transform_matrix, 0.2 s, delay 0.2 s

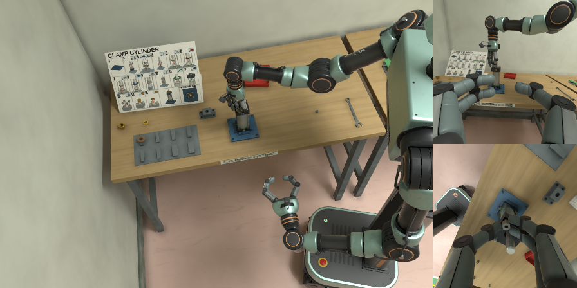R 630 -222 1044, -1 -1 -100, 82 -58 0, 13, tips 0 -15 146, 12 14 147, -12 15 147. L 422 95 1080, 37 -92 11, -93 -37 0, 29, tips 0 24 129, 12 -23 131, -12 -23 131. Base. Camera 395 754 2317, 19 -52 -84, -97 -21 -9
right matrix: 0.575 0.818 -0.008 0.630 0.818 -0.575 -0.009 -0.222 -0.012 -0.002 -1.000 1.044; gripper: 0.013; thumb: 0.000 -0.015 0.146; index: 0.012 0.014 0.147; middle: -0.012 0.015 0.147
left matrix: -0.038 -0.929 0.368 0.422 0.099 -0.370 -0.924 0.095 0.994 0.002 0.106 1.080; gripper: 0.029; thumb: 0.000 0.024 0.129; index: 0.012 -0.023 0.131; middle: -0.012 -0.023 0.131
base: 0.000 0.000 0.000

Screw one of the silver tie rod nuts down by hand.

right matrix: 0.520 0.854 -0.009 0.629 0.854 -0.520 -0.010 -0.222 -0.013 -0.002 -1.000 1.044; gripper: 0.014; thumb: 0.000 -0.016 0.146; index: 0.012 0.016 0.147
left matrix: -0.039 -0.929 0.368 0.422 0.099 -0.370 -0.924 0.094 0.994 0.001 0.106 1.081; index: 0.012 -0.022 0.131; middle: -0.012 -0.023 0.130
